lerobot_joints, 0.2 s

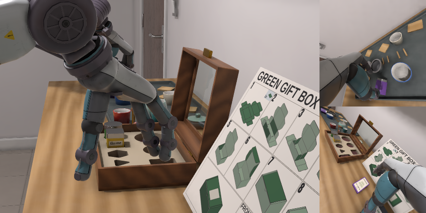R joints 96 88 -49 99 105 -69 -22, 647 -564 164, 0 0 -100, 85 53 0, 119, tips 21 -14 152, 30 130 154, 6 130 155. L joints 138 69 -104 109 62 -87 60, 721 464 95, -19 18 -96, -90 -42 10, 37, tips 21 -19 153, 21 -98 154, 9 -54 93. Torso joints 357. Base. Camera 582 -1235 423, 17 95 -26, 98 -17 1
{"right_j1.pos": 95.5, "right_j2.pos": 88.3, "right_j3.pos": -49.3, "right_j4.pos": 99.3, "right_j5.pos": 104.8, "right_j6.pos": -69.3, "right_j7.pos": -21.9, "right_grip.pos": 100, "right_thumb_x.pos": 21.3, "right_thumb_y.pos": -13.5, "right_thumb_z.pos": 151.9, "right_index_x.pos": 29.9, "right_index_y.pos": 129.6, "right_index_z.pos": 153.6, "right_middle_x.pos": 5.8, "right_middle_y.pos": 130.3, "right_middle_z.pos": 154.5, "left_j1.pos": 138.5, "left_j2.pos": 68.8, "left_j3.pos": -103.8, "left_j4.pos": 108.7, "left_j5.pos": 62.0, "left_j6.pos": -86.5, "left_j7.pos": 59.9, "left_grip.pos": 31, "left_thumb_x.pos": 21.0, "left_thumb_y.pos": -18.6, "left_thumb_z.pos": 153.3, "left_index_x.pos": 21.1, "left_index_y.pos": -97.5, "left_index_z.pos": 154.5, "left_middle_x.pos": 8.8, "left_middle_y.pos": -54.3, "left_middle_z.pos": 93.2, "t1.pos": 356.6, "forward.pos": 0.0, "left.pos": 0.0, "turn_left.pos": 0.0}

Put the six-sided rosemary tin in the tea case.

{"right_j1.pos": 95.5, "right_j2.pos": 88.4, "right_j3.pos": -49.3, "right_j4.pos": 99.3, "right_j5.pos": 104.8, "right_j6.pos": -69.3, "right_j7.pos": -21.9, "right_grip.pos": 100, "right_thumb_x.pos": 21.3, "right_thumb_y.pos": -13.4, "right_thumb_z.pos": 152.0, "right_index_x.pos": 30.0, "right_index_y.pos": 129.5, "right_index_z.pos": 153.6, "right_middle_x.pos": 5.7, "right_middle_y.pos": 130.2, "right_middle_z.pos": 154.5, "left_j1.pos": 137.9, "left_j2.pos": 65.5, "left_j3.pos": -104.0, "left_j4.pos": 106.6, "left_j5.pos": 61.5, "left_j6.pos": -92.6, "left_j7.pos": 65.5, "left_grip.pos": 32, "left_thumb_x.pos": 21.2, "left_thumb_y.pos": -18.6, "left_thumb_z.pos": 153.4, "left_index_x.pos": 21.1, "left_index_y.pos": -97.6, "left_index_z.pos": 154.5, "left_middle_x.pos": 8.8, "left_middle_y.pos": -54.3, "left_middle_z.pos": 93.2, "t1.pos": 356.9, "forward.pos": 0.0, "left.pos": 0.0, "turn_left.pos": 0.0}
